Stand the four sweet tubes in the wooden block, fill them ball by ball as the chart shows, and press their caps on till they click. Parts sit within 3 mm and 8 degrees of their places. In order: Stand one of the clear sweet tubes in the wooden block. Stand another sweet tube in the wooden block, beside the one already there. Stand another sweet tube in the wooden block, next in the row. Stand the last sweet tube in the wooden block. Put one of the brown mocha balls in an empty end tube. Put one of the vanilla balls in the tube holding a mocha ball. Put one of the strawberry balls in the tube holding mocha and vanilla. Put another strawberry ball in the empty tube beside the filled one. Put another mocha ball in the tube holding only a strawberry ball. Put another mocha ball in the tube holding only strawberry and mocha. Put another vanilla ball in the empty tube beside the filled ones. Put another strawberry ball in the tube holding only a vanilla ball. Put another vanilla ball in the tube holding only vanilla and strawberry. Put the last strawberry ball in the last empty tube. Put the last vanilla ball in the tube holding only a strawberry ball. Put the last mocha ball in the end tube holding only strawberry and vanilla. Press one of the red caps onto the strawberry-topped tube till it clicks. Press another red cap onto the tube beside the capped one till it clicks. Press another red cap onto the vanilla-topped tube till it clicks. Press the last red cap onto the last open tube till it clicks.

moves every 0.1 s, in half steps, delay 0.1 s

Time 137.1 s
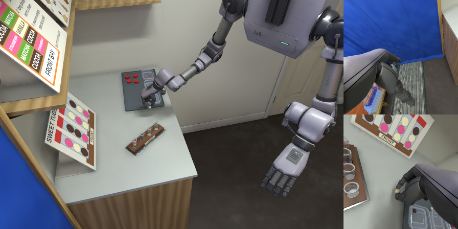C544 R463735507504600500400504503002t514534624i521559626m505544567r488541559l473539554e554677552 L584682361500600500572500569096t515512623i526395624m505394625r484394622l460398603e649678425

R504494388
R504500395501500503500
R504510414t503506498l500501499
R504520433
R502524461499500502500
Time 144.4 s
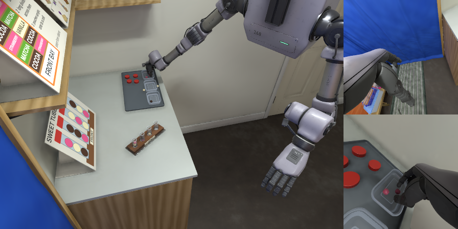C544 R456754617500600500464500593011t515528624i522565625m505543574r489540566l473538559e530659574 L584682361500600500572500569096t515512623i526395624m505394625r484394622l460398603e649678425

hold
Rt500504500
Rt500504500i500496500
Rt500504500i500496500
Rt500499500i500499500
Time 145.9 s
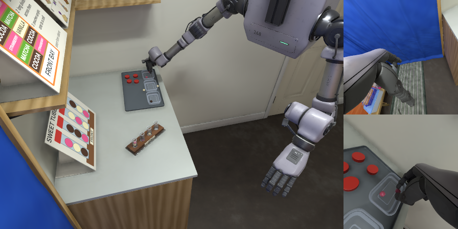C544 R457748617500600500464500593002t515534624i522560626m505544567r488541560l473538555e534654583 L584682361500600500572500569096t515512623i526395624m505394625r484394622l460398603e649678425

hold
hold
R501492491
R503482478
R504478454
R505482431
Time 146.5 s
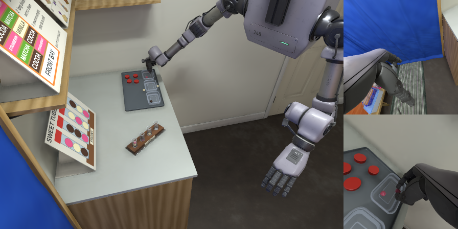C544 R456745615500600500464500593002t515534624i522560626m505544567r488541559l473539554e535652586 L584682361500600500572500569096t515512623i526395624m505394625r484394622l460398603e649678425

R506484408
R506486396
R507488387
R508492386
R507492387
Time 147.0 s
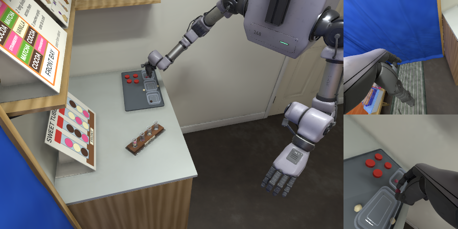C544 R458741592500600501464499593002t515534624i522560626m505544567r488541559l473539554e538653586 L584682361500600500572500569096t515512623i526395624m505394625r484394622l460398603e649678425

R507492387
R507492392
R506492389
R506492389
R506490389
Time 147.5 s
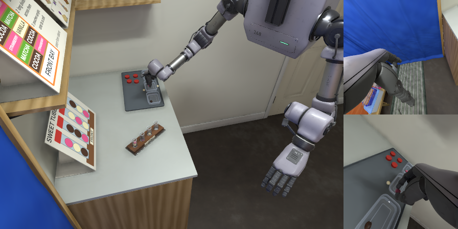C544 R460739562500600500464500593002t515534624i522560626m505544567r488541559l473539554e541666571 L584682361500600500572500569096t515512623i526395624m505394625r484394622l460398603e649678425

R509490388
R509492388
R508492390
R506492389
R507490392
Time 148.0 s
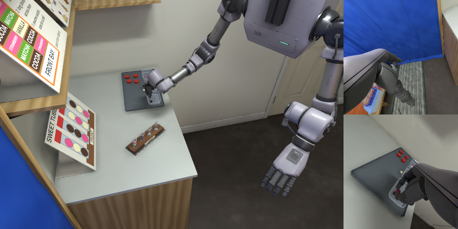C544 R461736533500600500464500593002t515534624i522560626m505544567r488541559l473539554e543676547 L584682361500600500572500569096t515512623i526395624m505394625r484394622l460398603e649678425

R508492390
R509492388
R507492387
R507490392
R507492392
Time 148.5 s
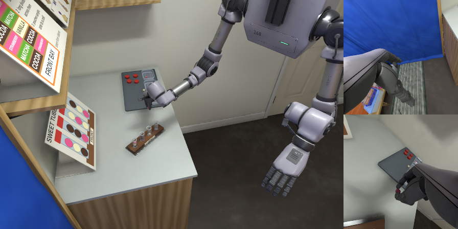C544 R463734504500600500464500593002t515534624i522560626m505544567r488541559l473539554e543677521 L584682361500600500572500569096t515512623i526395624m505394625r484394622l460398603e649678425

R508498393
R508506400
R507514421
R504522443
R502524468
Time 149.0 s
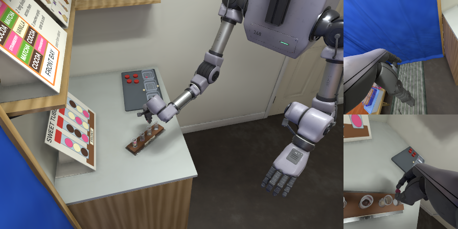C544 R465734478500600501464499593002t515534624i522560626m505544567r488541559l473539554e540671499 L584682360500600500572500569096t515512623i526395624m505394625r484394622l460398603e649678425

R500518486
R499512497
R500506500
R500502500
hold
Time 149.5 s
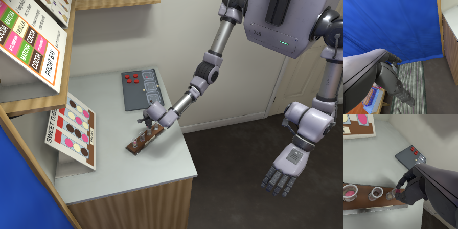C544 R465738473500600500464500593002t515534624i522560626m505544567r488541559l473539554e538668495 L584682361500600500572500569096t515512623i526395624m505394625r484394622l460398603e649678425

hold
Rt501502500i500497499
Rt500501500i500499500
Rt500499500i500501500
hold
Rt500499500i500501500
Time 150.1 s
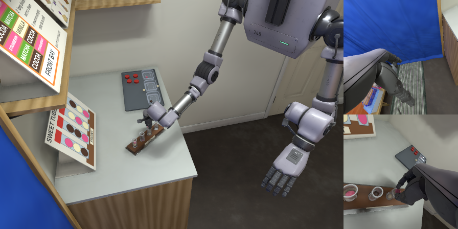C544 R465738473500600500464500593004t515533624i522561626m505544567r488541559l473539554e538669495 L584682361500600500572500569096t515512623i526395624m505394625r484394622l460398603e649678425

Rt500499500i500502500
Rt500496500i500504500
Rm500500501r500500501l500500501
Rm500500504r500499504l500499503
Rt500498500m500500505r500499505l500499504
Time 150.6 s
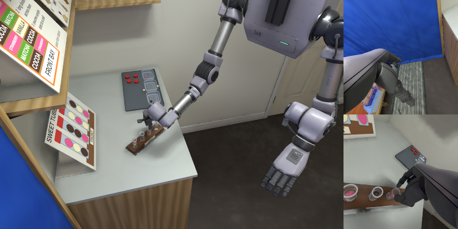C544 R465738473500600500464500593010t515529624i522565626m505544567r488541560l473539554e538669495 L584682361500600500572500569096t515512623i526395624m505394625r484394622l460398603e649678425

Rm500500505r500499504l500499504
Rm500500504r500500503
hold
R500498500l500500501
R499492504
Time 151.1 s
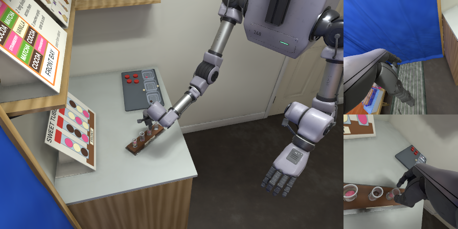C544 R465738473500600500464500593011t515528624i522565626m505543574r489540566l473537559e538669495 L584682361500600500572500569096t515512623i526395624m505394625r484394622l460398603e649678425

R499482509
R496478528500502500500
R491478557500504500500
R486486587500506500500
R482498603500506500500
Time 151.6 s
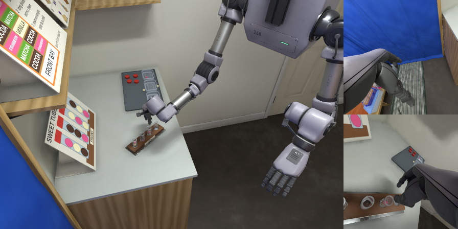C544 R464734481500600500466500594011t515528624i522565626m505543574r489540566l473537560e540671500 L584682361500600500572500569096t515512623i526395624m505394625r484394622l460398603e649678425

R481508612500508500500
R481512612501510498500
R482514610501510498500
R482514610500508500500
R483514613500508500500
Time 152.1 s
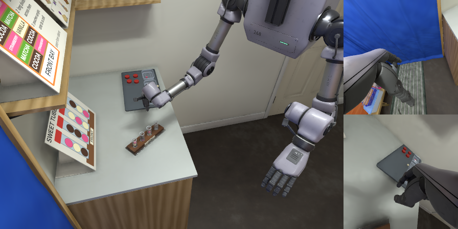C544 R459736510500600500473500596011t515528624i522565626m505543574r489540566l473537560e538676521 L584682361500600500572500569096t515512623i526395624m505394625r484394622l460398603e649678425

R482514615500510500500
R480514614500510500500
R482516615500510500500
R482516615502510501500
R483514609502510501500
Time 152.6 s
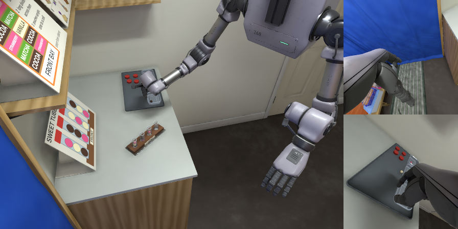C544 R455740540500600500481500598011t515528624i522565626m505543574r489540566l473537560e534673543 L584682361500600500572500569096t515512623i526395624m505394625r484394622l460398603e649678425

R482514610500508500500
R482516608500508500500
R484520597500506500500
R487522578500504500500
R492520552500502500500
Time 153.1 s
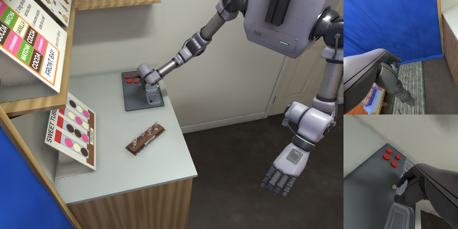C544 R450745567500600500488500599011t515528624i522565626m505543574r489540566l473537560e529667557 L584682361500600500572500569096t515512623i526395624m505394625r484394622l460398603e649678425

R496516531502502501500
R498510513
R499508504
hold
hold
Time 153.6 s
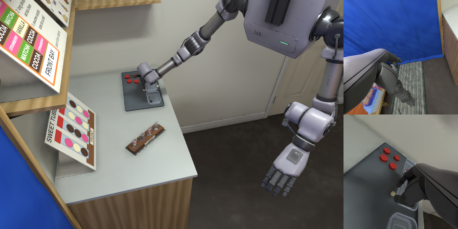C544 R450748574500600500489500599011t515528624i522565626m505543574r489540566l473537560e527666557 L584682361500600500572500569096t515512623i526395624m505394625r484394622l460398603e649678425

hold
R500508500
R498516499
R498526499
R498528499
R500526500
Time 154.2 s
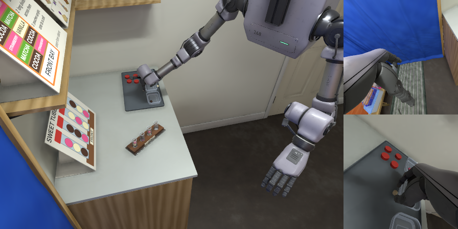C544 R449752574500600500489500599011t515528624i522565626m505543574r489540566l473537560e526667554 L584682361500600500572500569096t515512623i526395624m505394625r484394622l460398603e649678425

R500518500
R500508500
hold
hold
hold
Rt501504500i500496500
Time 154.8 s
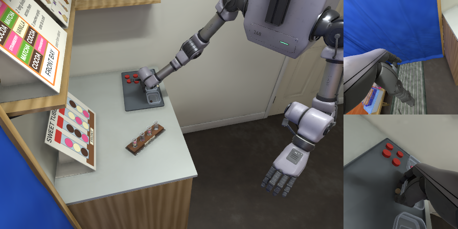C544 R449755573500600500489500599011t515528624i522565626m505543574r489540566l473537560e524667550 L584682361500600500572500569096t515512623i526395624m505394625r484394622l460398603e649678425

Rt500505500i499494500
Rt500505500i499494500
Rt500505500i499494500
Rt501501500i500497499
Rt501505498i500494497m500500499r500500499l500500499
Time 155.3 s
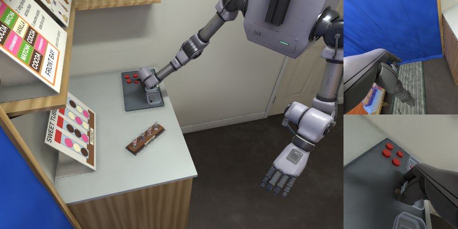C544 R449755573500600500489500599004t515533625i522560627m505543574r489540566l473537560e524667550 L584682361500600500572500569096t515512623i526395624m505394625r484394622l460398603e649678425

Rt501506498i500493497m500500497r500500497l500500497
R500502500t501508498
R497498501m500500497r500500497
R497488501m500500497r500500497l500500498
R500478500t501506498i499493498m500500497l500500498
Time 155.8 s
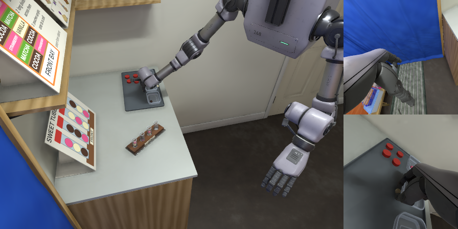C544 R449755573500600500489500599003t514533624i521559626m505543571r489540562l473537557e524667549 L584682361500600500572500569096t515512623i526395624m505394625r484394622l460398603e649678425

R502470501
R500472500m500500497r500501498l500501498
R500478500
R500488500
hold
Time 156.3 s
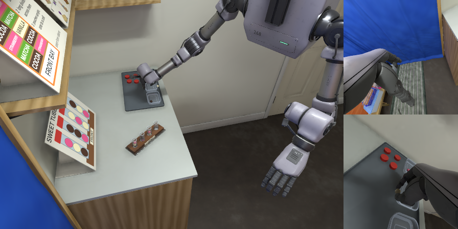C544 R449749574500600500489500599003t514533624i521558626m505544566r488541559l473538554e527666556 L584682361500600500572500569096t515512623i526395624m505394625r484394622l460398603e649678425

hold
hold
R502490489
R504480476
R508476452
R511478428
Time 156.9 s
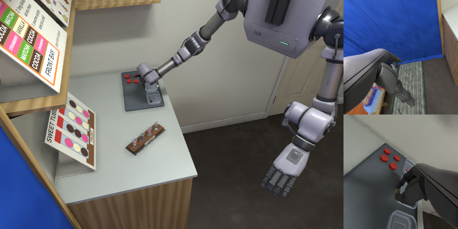C544 R450746571500600500489500599003t514533624i521558626m505544566r488541559l473538554e528666558 L584682361500600500572500569096t515512623i526395624m505394625r484394622l460398603e649678425

R517480406
R518482392
R518484390
R518484385
R518486390
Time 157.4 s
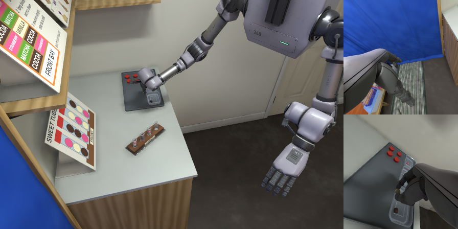C544 R453741547500600500489500599003t514533624i521558626m505544566r488541559l473538554e532671548 L584682361500600500572500569096t515512623i526395624m505394625r484394622l460398603e649678425

R520486386
R519486388
R520486386
R517486387
R519486388
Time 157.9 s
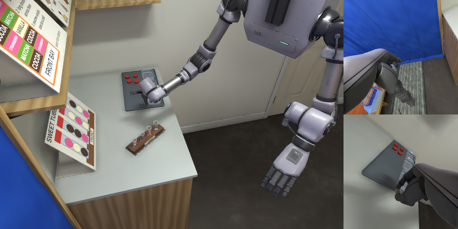C544 R458737518500600500489500599003t514533624i521558626m505544566r488541559l473538554e534675526 L584682361500600500572500569096t515512623i526395624m505394625r484394622l460398603e649678425

R519486388
R520486386
R518490390
R517498398t503506499l500501500
R515510412
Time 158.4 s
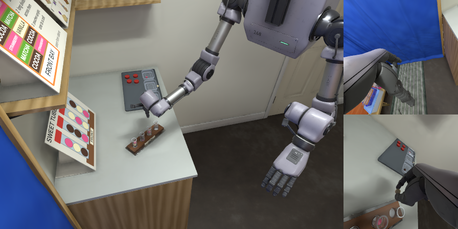C544 R463733488500600501489499599003t514533624i521558626m505544566r488541559l473538554e535670503 L584682361500600500572500569096t515512623i526395624m505394625r484394622l460398603e649678425

R511520436
R507522464
R504518483
R502514497
R500508500
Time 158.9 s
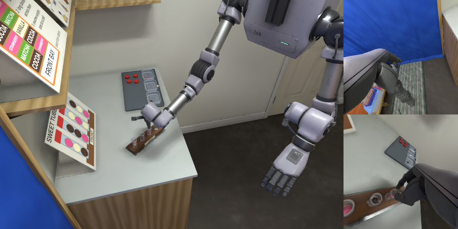C544 R465738473500600501489499599003t516532624i521558626m505544566r488541559l472539554e532664490 L584682361500600500572500569096t515512623i526395624m505394625r484394622l460398603e649678425

hold
Rt500507498
hold
R500500500
Rt501505499i499495499
